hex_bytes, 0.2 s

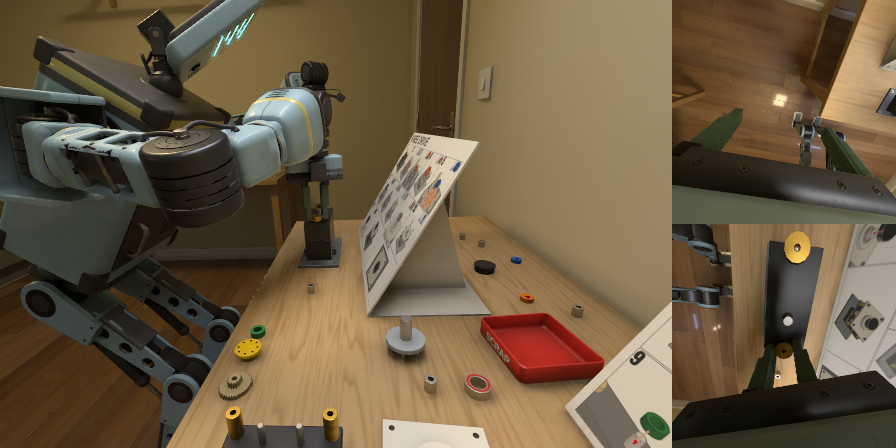R -50 182 647, -1 100 0, 96 1 29, 24. L -63 49 1125, 0 100 0, -5 0 -100, 110. Base. Camera 297, -1 30 95, 100 5 0

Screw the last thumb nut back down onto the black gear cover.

800800800800800800D3E800800800800800800000800800800
